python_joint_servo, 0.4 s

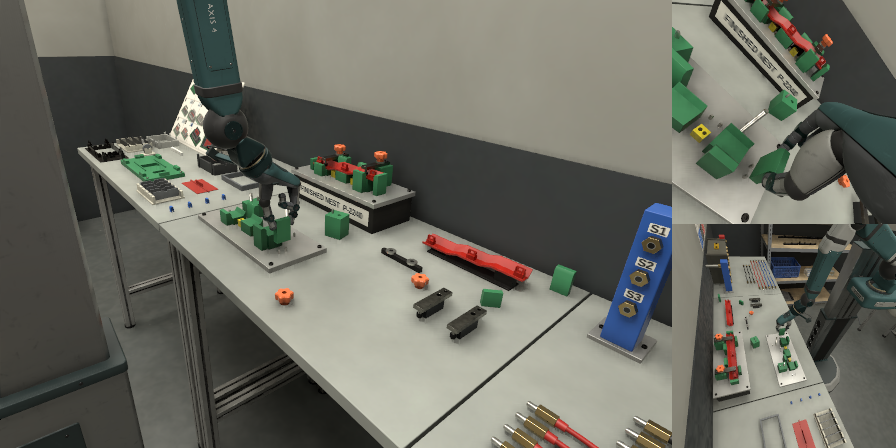R joints 92 55 119 -30 -6, 56 -489 76, -7 1 -100, 6 -100 -1, 17, tips 15 24 124, 15 67 125, 7 45 63. Torso joints 855. Base. Camera -662 -89 445, 73 -55 -42, -59 -81 3
arm.servo_j([1.602, 0.953, 2.071, -0.522, -0.113])
arm.gripper.move(0.017)
arm.move_thumb(0.015, 0.024, 0.124)
arm.move_index(0.015, 0.067, 0.125)
arm.move_middle(0.007, 0.045, 0.063)
torso.move(0.855)
base.move(0.000, 0.000, 0.000)

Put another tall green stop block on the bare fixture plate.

arm.servo_j([1.595, 0.985, 2.052, -0.537, -0.107])
arm.gripper.move(0.002)
arm.move_thumb(0.016, 0.040, 0.120)
arm.move_index(0.017, 0.050, 0.120)
